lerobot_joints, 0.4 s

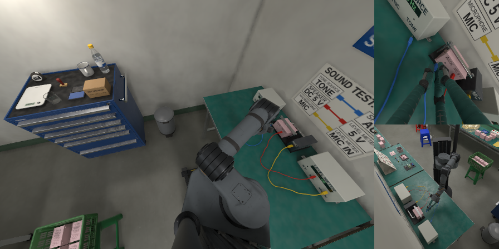R joints -55 88 77 92 33 -57 102, 626 -261 66, 57 -64 -51, 34 -38 86, 13. Torso joints 831. Base. Camera 6 188 850, 51 14 -85, 26 -97 0
{"j1.pos": -54.7, "j2.pos": 87.7, "j3.pos": 77.1, "j4.pos": 92.1, "j5.pos": 33.0, "j6.pos": -57.2, "j7.pos": 101.5, "grip.pos": 10, "t1.pos": 831.1, "forward.pos": 0.0, "left.pos": 0.0, "turn_left.pos": 0.0}

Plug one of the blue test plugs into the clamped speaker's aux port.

{"j1.pos": -52.7, "j2.pos": 80.8, "j3.pos": 78.0, "j4.pos": 87.9, "j5.pos": 52.3, "j6.pos": -55.5, "j7.pos": 94.9, "grip.pos": 0, "t1.pos": 831.1, "forward.pos": 0.0, "left.pos": 0.0, "turn_left.pos": 0.0}
